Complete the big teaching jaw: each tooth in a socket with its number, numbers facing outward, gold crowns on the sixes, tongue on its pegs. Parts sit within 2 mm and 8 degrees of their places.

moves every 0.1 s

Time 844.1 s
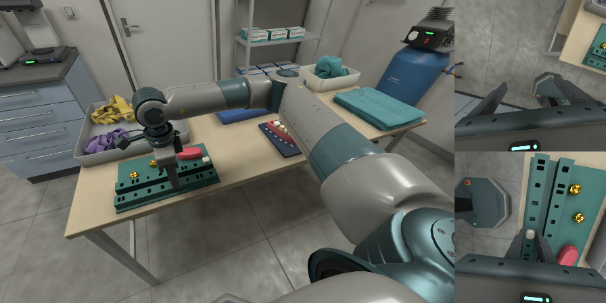C544 R459620339500600500464500593033e539557367 L362567267500600500569500573128e341534193 E472544

hold
hold
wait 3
R502492500
R502483499
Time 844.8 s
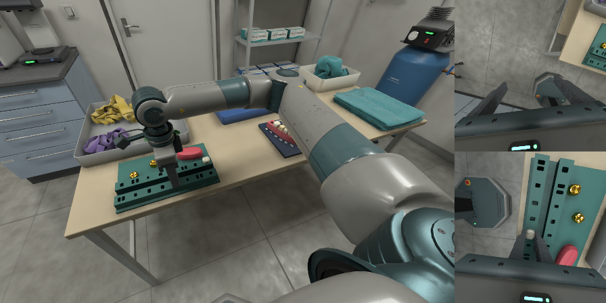C544 R459619339500600500464500593023e539557367 L362567267500600500569500573128e341534193 E472544

R502468499500498500500
R503457499500496500500
R509452505500493500500
R518455513499490500500
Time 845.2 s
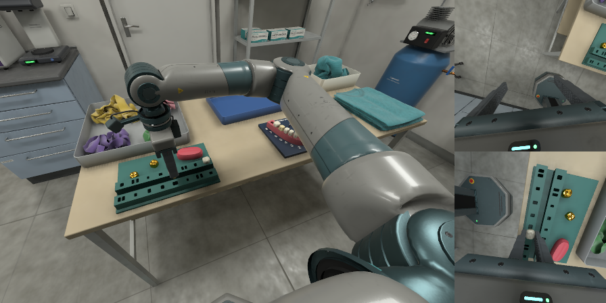C544 R461606340500600501459500591023e540550367 L362567267500600500569500573128e341534193 E472544

R534466524499487500500
R547478534500485500500
R555490540500484500500
R557496542500484500500
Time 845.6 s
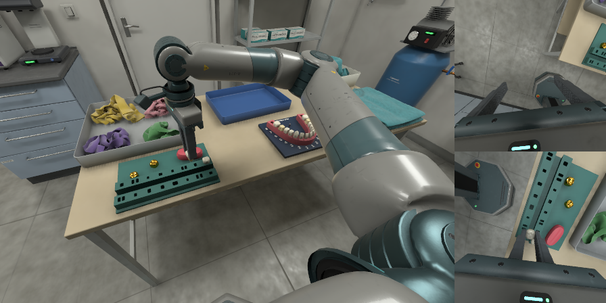C544 R475599351499600500444500583023e555547368 L362567267500600500569500573128e341534193 E472544

R559499542500484499500e562503494
R560499542500484499500
R562498542501484499500
R561498542501484500500
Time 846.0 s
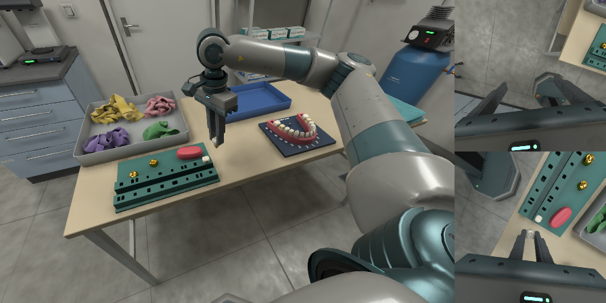C544 R495597365500600500430500571023e576547365 L362566267500600500569500573128e341534193 E472544

R558500541501484500500
R555501540500484500500
R554501540500484499500
R555501540500483499500e539503484
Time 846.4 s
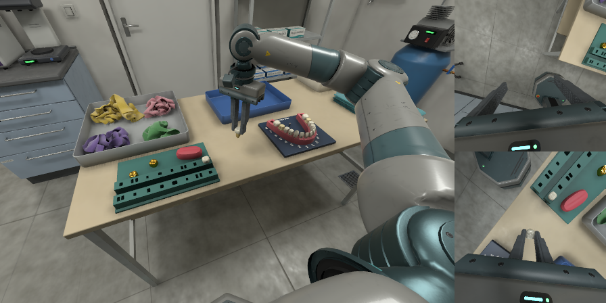C544 R513598379500600499418500557023e592550360 L362566267500600500569500573128e340534193 E472544

R556500541501483499500e535499484
R557499541501484500500
R557499542501484500500
R557499542501484500500
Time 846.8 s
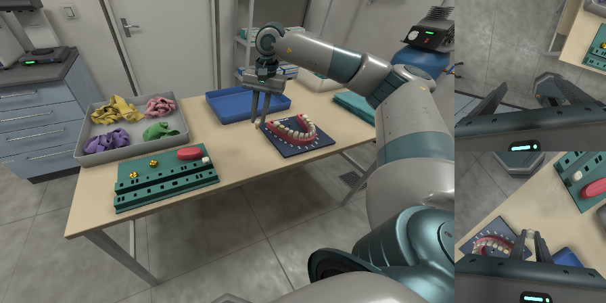C544 R531599393499600499408500540023e604551354 L362567267500600500569500573128e340534193 E472544

R557498543501483499500
R558497542501483499500
R558496542501484499500
R558497542501484499500
